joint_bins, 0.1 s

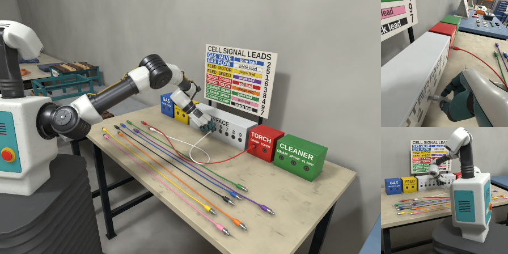R joints -33 131 73 -92 66 -28, 477 -628 58, 37 -33 -87, -67 -75 0, 0, tips 11 42 122, 15 63 126, 7 45 62, -10 43 56, -22 42 51. Torso joints 217. Base. Camera -651 -670 587, 90 11 -42, 13 -99 1

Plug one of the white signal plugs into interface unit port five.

128 128 128 128 128 128 0 129 127 129 128 128 128 128 128 128 128 128 128 128 128 128 128 128 128 128
